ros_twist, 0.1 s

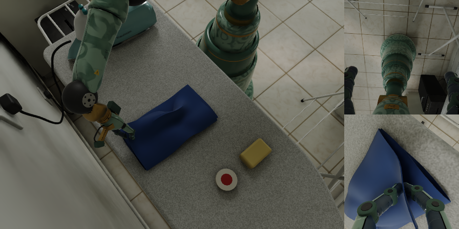R 188 -617 918, 47 22 -86, -65 -57 -50, 0, tips 0 -2 97, 0 3 98. L 357 -25 1144, 0 0 -100, 0 -100 0, 83, tips 0 50 96, 0 -49 97. Camera 383 -651 1533, -27 23 -94, 63 77 1

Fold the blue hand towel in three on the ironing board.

right_twist: {linear: {x: 0.004, y: -0.008, z: -0.009}, angular: {x: 0.00, y: 0.00, z: 0.00}}
right_gripper: {position: 0.000}
right_thumb: {thumb_x: 0.000, thumb_y: 0.000, thumb_z: 0.000}
right_index: {index_x: 0.000, index_y: 0.000, index_z: 0.000}
left_twist: {linear: {x: 0.000, y: 0.000, z: 0.000}, angular: {x: 0.00, y: 0.00, z: 0.00}}
left_gripper: {position: 0.083}
left_thumb: {thumb_x: 0.000, thumb_y: 0.000, thumb_z: 0.000}
left_index: {index_x: 0.000, index_y: 0.000, index_z: 0.000}
